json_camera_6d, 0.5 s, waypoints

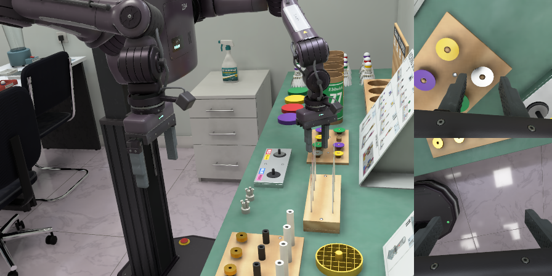R -97 57 890, 11 92 39, -40 40 -83, 110. L 328 23 1345, 11 92 39, -93 22 -28, 43. Camera 618, -11 -92 -38
{"right": {"position": [-0.097, 0.057, 0.890], "rotation": [0.910, 0.069, -0.409, -0.401, 0.396, -0.826], "gripper": 0.110}, "left": {"position": [0.328, 0.023, 1.345], "rotation": [0.341, 0.331, -0.880, -0.934, 0.224, -0.277], "gripper": 0.043}}

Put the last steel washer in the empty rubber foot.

{"right": {"position": [-0.097, 0.057, 0.890], "rotation": [0.910, 0.069, -0.409, -0.402, 0.396, -0.826], "gripper": 0.110}, "left": {"position": [0.332, 0.038, 1.352], "rotation": [0.334, 0.334, -0.881, -0.936, 0.223, -0.271], "gripper": 0.043}}
